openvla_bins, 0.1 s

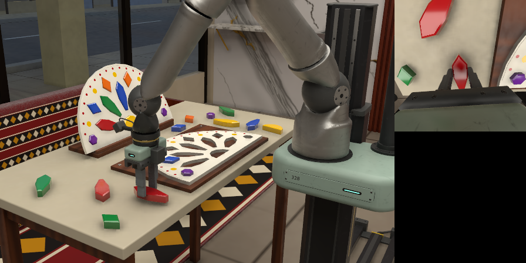R -124 140 1128, -1 95 32, 50 -28 82, 35. Base. Camera 527, 1 -95 -32

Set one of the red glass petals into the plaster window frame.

130 120 127 128 128 128 63 128 128 128
